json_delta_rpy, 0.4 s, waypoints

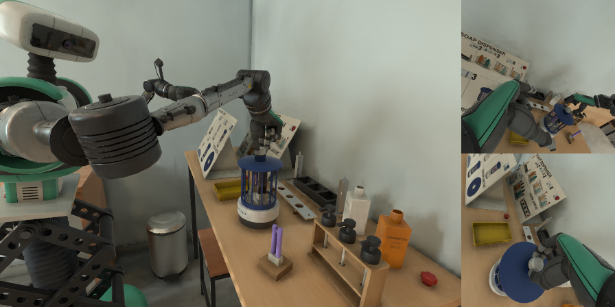R 582 -260 235, -1 -1 -100, 83 56 -2, 22, tips 16 28 124, 23 66 125, 6 65 124, -10 40 60, -21 40 55. L 487 51 351, 5 -93 -36, -100 -5 -2, 72, tips 15 12 123, 15 -106 124, 6 -44 74, -10 -40 67, -21 -39 60. Camera 210 -812 442, 42 85 -31, 90 -44 0

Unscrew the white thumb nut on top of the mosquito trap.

{"right": {"position": {"x": 0.3, "y": 0.0, "z": -1.6}, "rotation": {"roll": 0.9, "pitch": -0.6, "yaw": 52.2}, "grip": 0.08, "thumb": {"thumb_x": -1.2, "thumb_y": 10.1, "thumb_z": -2.0}, "index": {"index_x": 0.0, "index_y": -6.0, "index_z": -1.0}, "middle": {"middle_x": 0.0, "middle_y": -4.9, "middle_z": -0.9}, "ring": {"ring_x": 0.0, "ring_y": 1.0, "ring_z": -2.9}, "little": {"little_x": -0.3, "little_y": 0.1, "little_z": -2.2}}, "left": {"position": {"x": -0.1, "y": -0.2, "z": -0.1}, "thumb": {"thumb_x": -0.1, "thumb_y": -0.3, "thumb_z": 0.1}, "index": {"index_x": -0.1, "index_y": -0.1, "index_z": 0.2}, "middle": {"middle_x": 0.0, "middle_y": 0.2, "middle_z": 0.5}, "ring": {"ring_x": -0.1, "ring_y": 0.0, "ring_z": -0.3}, "little": {"little_x": -0.3, "little_y": 0.1, "little_z": 0.5}}}
